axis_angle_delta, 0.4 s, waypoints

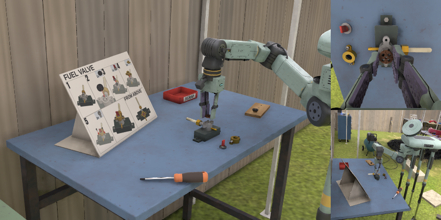R 557 246 94, 0 0 -100, 99 13 0, 23. Base. Camera -384 1311 631, 70 -63 -35, -66 -75 3

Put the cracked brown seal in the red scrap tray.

position: 10.8 -8.6 3.0; rotation: -0.11 -0.89 0.45 3.8; gripper: 0.0
base: 0.0 0.0 0.0
